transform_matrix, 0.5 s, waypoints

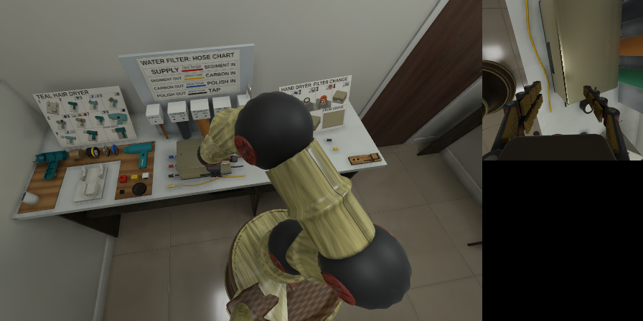R 496 1 161, 34 -18 -92, 81 -44 38, 79. Head -32 59. Camera 34 157 990, 44 -27 -86, -52 -85 0
matrix: 0.475 0.811 0.341 0.496 0.880 -0.440 -0.179 0.001 0.005 0.385 -0.923 0.161; gripper: 0.079
head: -0.551 1.028

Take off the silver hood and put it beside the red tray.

matrix: 0.389 0.722 0.573 0.496 0.921 -0.296 -0.253 0.039 -0.014 0.626 -0.780 0.147
